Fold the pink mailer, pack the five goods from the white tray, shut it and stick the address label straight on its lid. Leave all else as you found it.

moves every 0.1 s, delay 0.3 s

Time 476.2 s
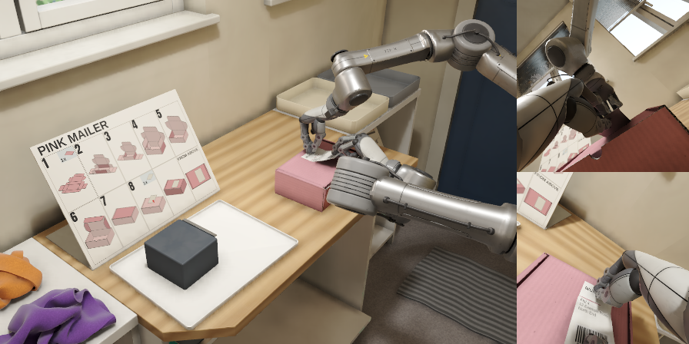C532 R540677567501600498427502569000t518547633i526555636m506553633r489547560e640605576 L556673554429544554534590472000t517458634i525446635m507446635r489454560e551637457

R506499495t501511496 Lt495486495
R505500495t501511496 Lt495486495
R504500497t501511496 Lt495486495
Rt501511496 Lt495486495
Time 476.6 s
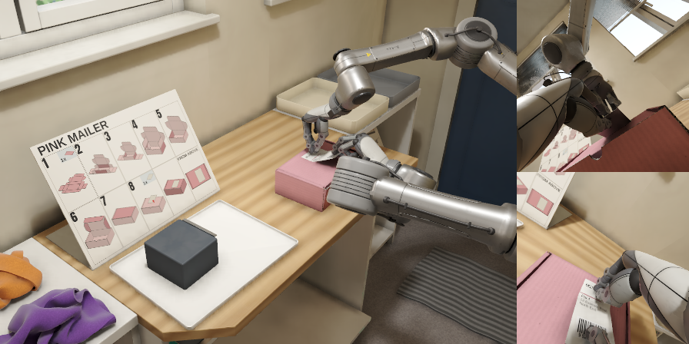C532 R542676565501600498427502569000t518547633i526555636m506553633r489547560e641604576 L556673554429544555534590472000t517458634i525446635m507446635r489454560e551637457

R501499499t501511496 Lt495486495
Rt501511496 Lt495486495
Rt501511496 Lt495486495
Rt501511496 Lt495486495
Rt501511496 Lt495486495
Rt501511496 Lt495486495
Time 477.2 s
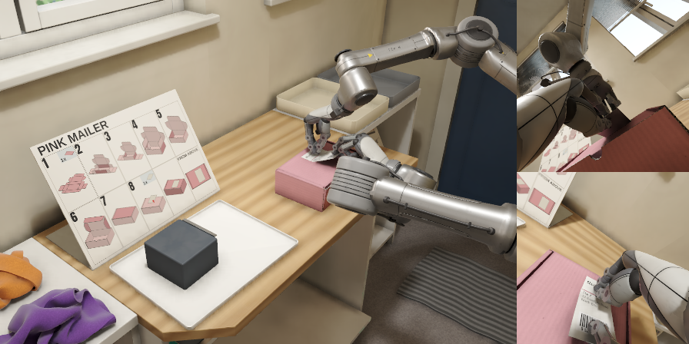C532 R542676565501600498428502569000t518548633i526555636m506553634r489547560e641603576 L556673554429544555534590472000t517458634i525446635m507446635r489454560e551637457

Rt501511496 Lt495486495
Rt501511496 Lt495486495
Rt501511496 Lt495486495
Rt501511496 Lt500499500i500497501m500497500
Rt501511496 Lt500501500
Rt501511496 Lt500500499i500497501m499497500
Rt501511496 Lt500500499i499497501m500497500
Rt501511496 Lt500499500i499497501m500497500
Rt501510496 Lt500500501i499497501m501497500
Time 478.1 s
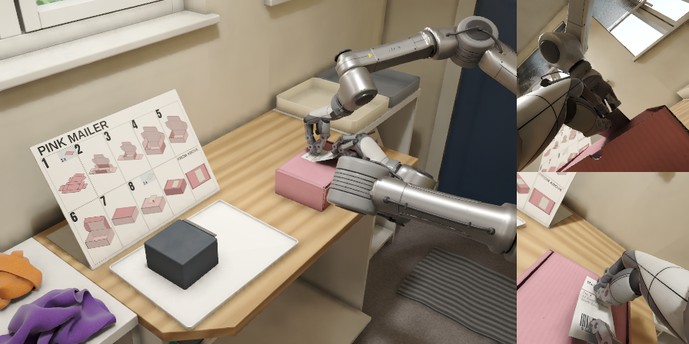C532 R542676565501600498428502569000t518548634i526555636m506553634r489547560e641604576 L556673554429544554534590472000t517458634i525443636m507443635r489454560e551637457

Rt501510496 Li500497501m501497500
Rt501511496 Li501497501m500497500
Rt501511496 Li501497501m500497500
Rt501511496 Lm500497500
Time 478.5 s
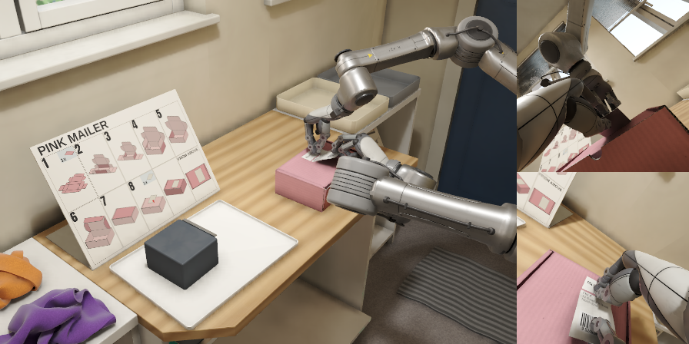C532 R542676565501600498428502569000t518548634i526555636m506553634r489547560e641603576 L556673554429544554534590472003t517458635i524438638m508439635r489454560e551637457

Rt501510496 Li500497501m500497500
Rt501510496 Lm500496500
Rt501511496 Lm501496500
Rt501511496 Li501497501m501496501
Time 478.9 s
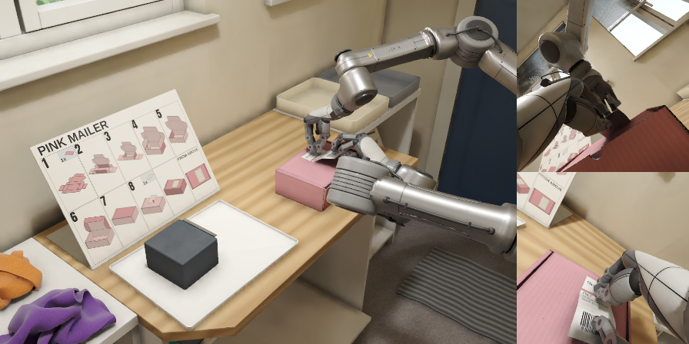C532 R542676565501600498428502569000t518548634i526555636m506553634r489547560e641604576 L556673554429544554534590472006t517458635i525436638m508435635r489454560e551637457

Rt501511496 Lm501495501
Rt501510496 Li501497501m500495501
Rt501510496 Lm500496500
Rt501511496 Lm500496500
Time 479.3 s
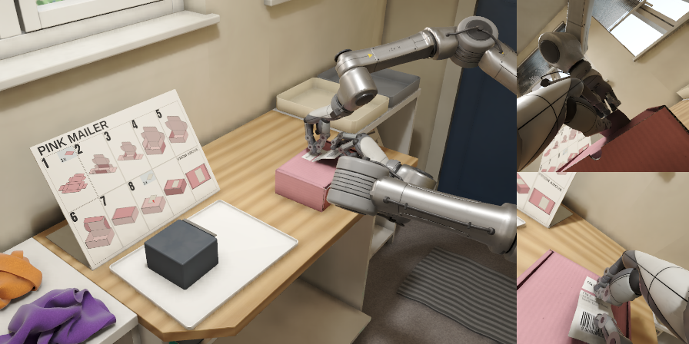C532 R542676565501600498428502569000t518548634i526555636m506553634r489547560e641604576 L556673554429544554534590472011t517458635i526432639m509430636r489454560e551637457

Rt501511496 Li500497500m501495500
Rt501511496 Li500497500
Rt501510496 Li500497500
Rt501510496 Li501497500
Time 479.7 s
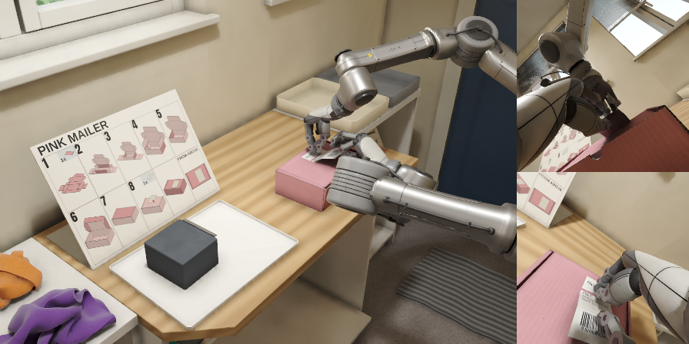C532 R542676565501600498428502569000t518548634i526555636m506553634r489547560e641604576 L556673554429544554534590472016t517458635i527429639m509424636r489454560e551637457

Rt501510496 Li501497500
Rt501511496 Li501497500
Rt501511496 Li500497500
Rt501511496 Li500497500
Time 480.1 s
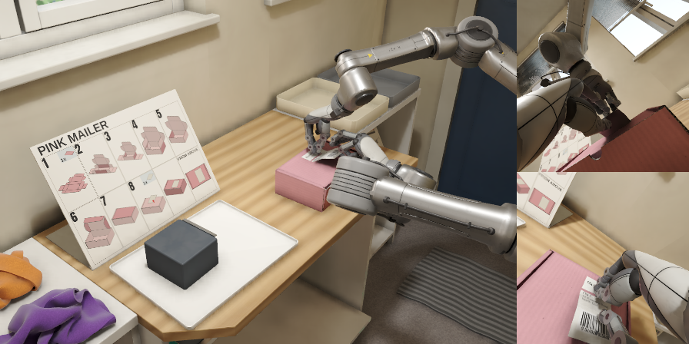C532 R542676565501600498428502569000t518548633i526555636m506553634r489547560e641604576 L556673554429544554534590472019t517458635i527425639m510422636r489454560e551637457

Rt501510496 Li500497500
Rt501510496 Li501497500
R500501499t501510496 Li501497500
R500503499t501511496 Li500497500
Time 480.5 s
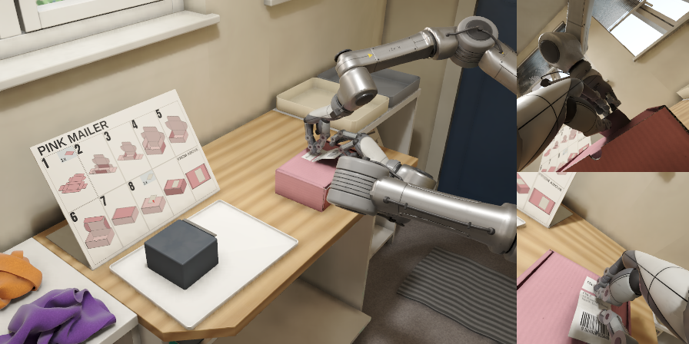C532 R542676565501600498428502569000t518548634i526555636m506553634r489547560e641604576 L556673554429544554534590472021t517458635i528420639m510422636r489454560e551637457

R500504500t501511496 Li500498500
R501504500t501511496
R501503499t501511496
R501504499t501511496
Rt501511496
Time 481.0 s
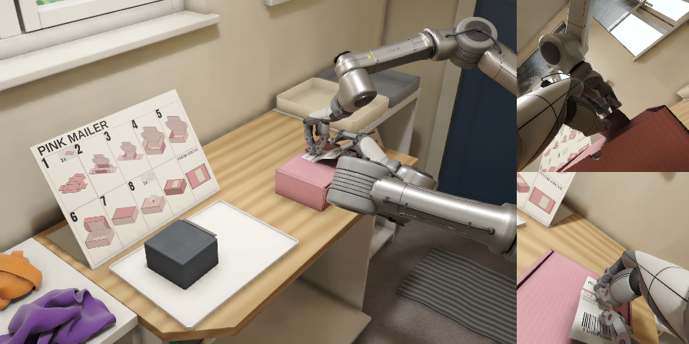C532 R542677565501600498428502569000t518548634i526555636m506553634r489547560e640604576 L556673554429544554534590472022t517458635i528417639m510422636r489454560e551637457

Rt501511495
Rt501511495
Rt501511495
Rt501511496
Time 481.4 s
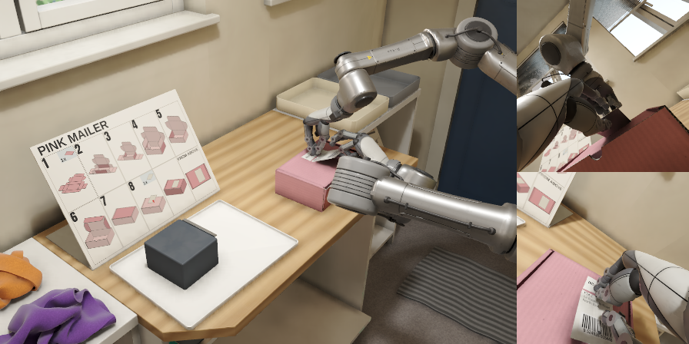C532 R542677565501600498428502569000t518548634i526555636m506553634r489547560e640604576 L557673554429544554534590472023t517458635i528417639m510422636r489454560e551637457

Rt501511496
Rt501511496
Rt501511496
Rt501511496
Rt501511496
Rt501511496
Rt501511496
Rt501511496
Rt501511495
Rt501511495
Rt501511496
Rt501511496 L502499499
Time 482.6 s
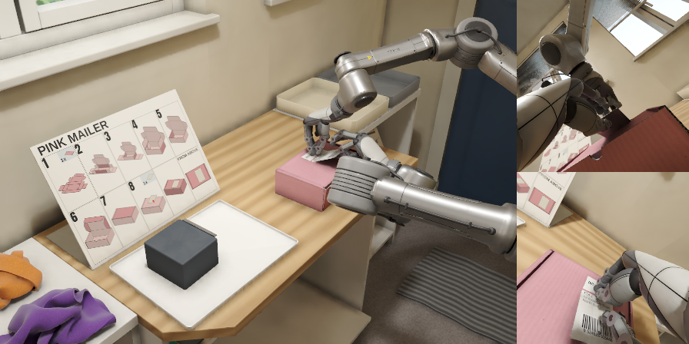C532 R542677565501600498428502569000t518547633i526555636m506553634r489547560e640604576 L557673554429544554534590472023t517458635i528417639m510422636r489454560e551637457

Rt501511496 L503499498
Rt501511496 L504499497
R502504499t501511496 L505499496
Rt501511495 L500499500
Rt501511496
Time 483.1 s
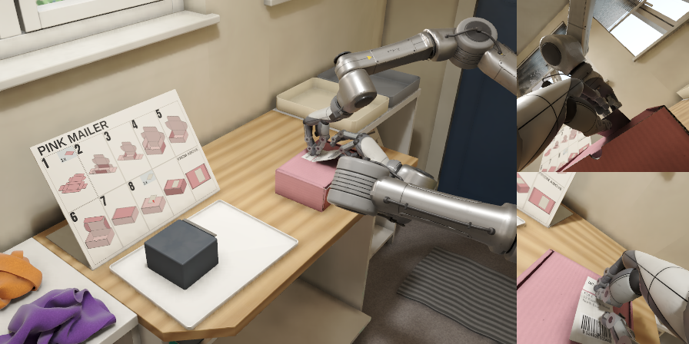C532 R542677565501600498428502569000t518547633i526554635m506553633r489547560e640604576 L557673554429544554534590472024t517460635i528417639m510422636r489454560e551638457

Rt501511496
Rt501511496
R501504500t501511496
Rt501511496
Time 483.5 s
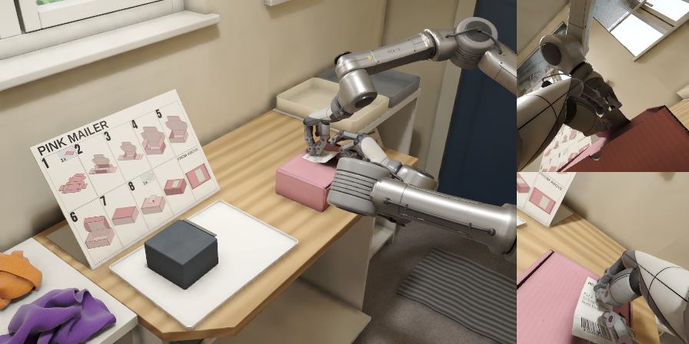C532 R542677564501600498428502569000t518547633i526554635m506552633r489547560e640604576 L557673554429544554534590472023t517459635i528417639m510422636r489454560e551638457

Rt501511496
Rt501512496
Rt501512496
Rt501512495
Rt501511495
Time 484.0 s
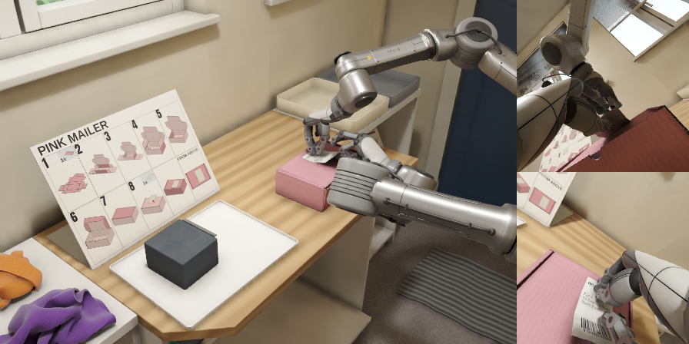C532 R542677564501600498427502569000t518547633i526554635m506552633r489547560e640604576 L557673554429544554534590472023t517458635i528417639m510422636r489454560e551638457

Rt501511495 L500499500499500498500
Rt501511496 L500500500496500495500
Rt501511496 L500500500494500492500
Rt501512496 L499500500492500490500e498490493
Rt501512496 L499500500492500490500
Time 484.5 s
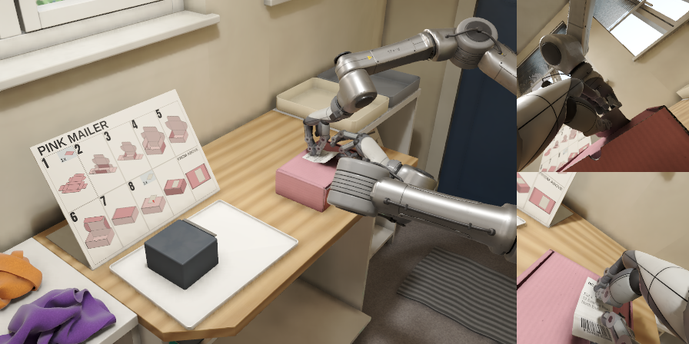C532 R542677565501600498427502569000t518547633i526554635m506552633r489547560e640604576 L557673554430547554536589471023t517458635i528417639m510422636r489454560e551637456

Rt501512496 L500500500492500489500
Rt501511496 L499501500491500489500
Rt501511495 L499501500491500489500e499488493
Rt501511495 L499501499491500489500
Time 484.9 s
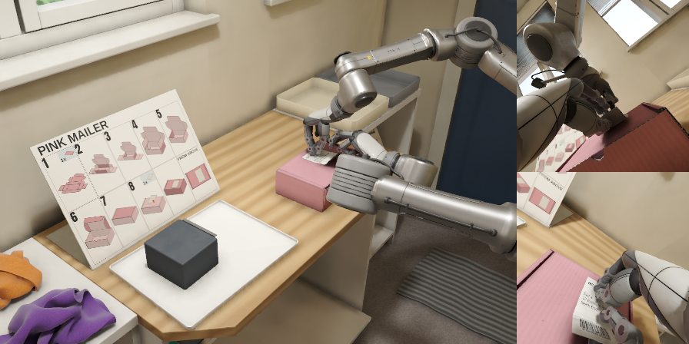C532 R542677564501600498427502569000t518547634i526554635m506552633r489547560e640604576 L557675554438562548548579462023t517458635i528417639m510421636r489454560e550634453

Rt501511495 L499501499491500489500
Rt501511496 L499501499493500490500
Rt501511496 L500500499495500492500m500498501
Rt501511496 L501499499495500494500
